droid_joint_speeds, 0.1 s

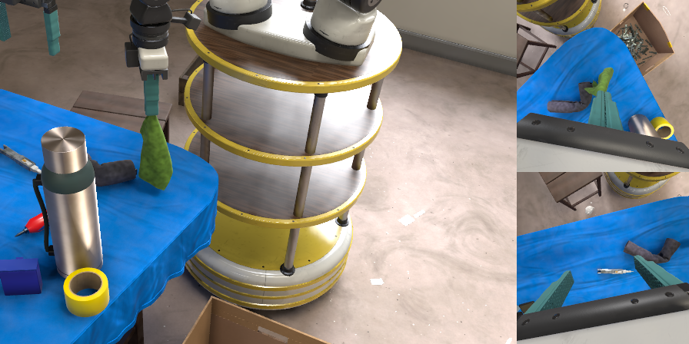R joints 26 24 -2 97 -9 55 -23, 538 -425 245, 0 0 -100, 0 100 0, 110. L joints -20 42 13 88 -20 57 -13, 597 -107 218, 0 0 -100, 81 58 0, 0. Camera 1474 379 910, -74 -21 -64, -36 93 10

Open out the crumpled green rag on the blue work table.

[0.00, 0.00, 0.00, 0.00, 0.00, 0.00, 0.00, 0.00, -0.01, -0.42, -0.17, 0.73, 0.12, -0.35, 0.60, 1.00]
